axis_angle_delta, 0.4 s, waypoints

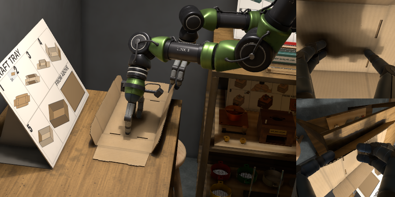R 419 -63 874, 15 63 -76, 7 76 65, 40, tips 0 -29 130, 12 28 131, -12 28 131. L 542 126 839, 4 -1 -100, 12 99 -1, 79, tips 0 48 145, 12 -48 146, -12 -47 147. Camera 404 1418 1642, 6 -87 -48, -99 -10 6

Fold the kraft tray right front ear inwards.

right position: 6.8 2.3 0.6; rotation: -0.05 0.01 1.00 1.2; gripper: 3.9; thumb: 0.0 0.0 0.0; index: 0.0 0.0 0.0; middle: 0.0 0.0 0.0
left position: -0.4 0.1 -0.9; rotation: 0.85 0.24 -0.46 0.7; gripper: 6.4; thumb: 0.0 -0.3 0.0; index: 0.0 0.4 0.1; middle: 0.0 0.0 0.0
